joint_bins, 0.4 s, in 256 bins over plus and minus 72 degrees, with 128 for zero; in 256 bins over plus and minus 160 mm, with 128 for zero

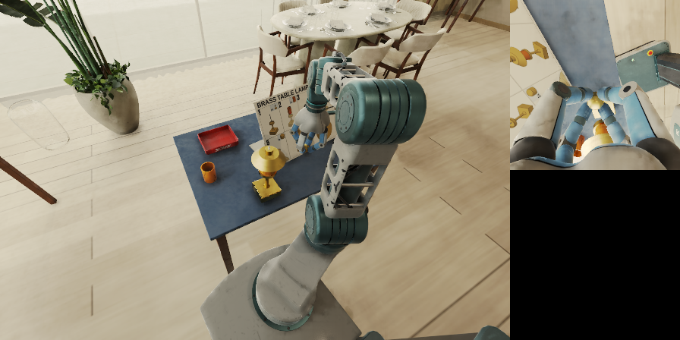R joints 76 -43 1 111 1 67 -145, 374 -335 211, 1 -1 -100, -37 93 -1, 19, tips 0 -18 157, 19 0 157, 0 20 157, -19 0 156. Torso joints 556. Base. Camera 5 121 744, 54 -35 -77, -55 -84 0

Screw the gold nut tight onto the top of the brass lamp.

116 123 113 122 129 149 143 6 128 128 128 128 128 128 128 128 128 128 128 128 128 128 128 128
